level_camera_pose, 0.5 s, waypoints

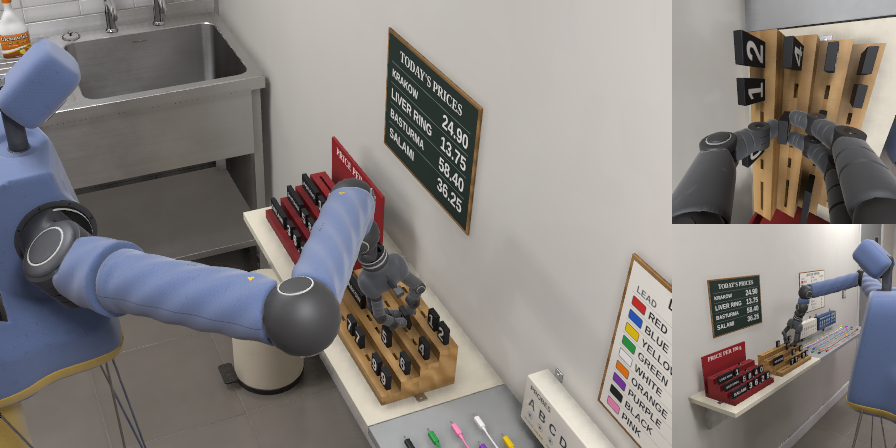R 156 1314 1528, 38 91 16, -84 41 -35, 8, tips 0 -15 175, 15 15 178, -15 15 178. Base. Camera 1449, 0 58 82, 100 -1 0
R539829632538591516416541465008t500500500i500500500m500500500 B500500500

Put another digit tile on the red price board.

R533811643538591516416541465000t500512495i500490497m500489496
